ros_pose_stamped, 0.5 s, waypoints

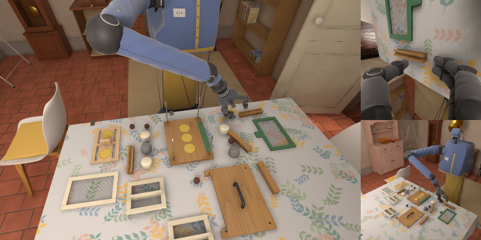R 583 224 46, 0 61 -79, 1 -79 -61, 59, tips 0 -42 177, 15 40 178, -15 40 178. Base. Camera 1288 -224 785, -67 11 -73, 16 99 0
pose: {position: {x: 0.5834, y: 0.2245, z: 0.0455}, orientation: {x: -0.946, y: -0.004, z: 0.001, w: 0.324}}
gripper: {position: 0.0591}
thumb: {thumb_x: 0.0000, thumb_y: -0.0415, thumb_z: 0.1765}
index: {index_x: 0.0152, index_y: 0.0403, index_z: 0.1784}
middle: {middle_x: -0.0152, middle_y: 0.0398, middle_z: 0.1778}
base: {forward: 0.0000, left: 0.0000, turn_left: 0.000}

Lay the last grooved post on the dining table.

pose: {position: {x: 0.5829, y: 0.2240, z: 0.0987}, orientation: {x: -0.947, y: -0.004, z: 0.000, w: 0.322}}
gripper: {position: 0.0848}
thumb: {thumb_x: 0.0000, thumb_y: -0.0559, thumb_z: 0.1765}
index: {index_x: 0.0152, index_y: 0.0541, index_z: 0.1784}
middle: {middle_x: -0.0152, middle_y: 0.0542, middle_z: 0.1778}
base: {forward: 0.0000, left: 0.0001, turn_left: 0.001}
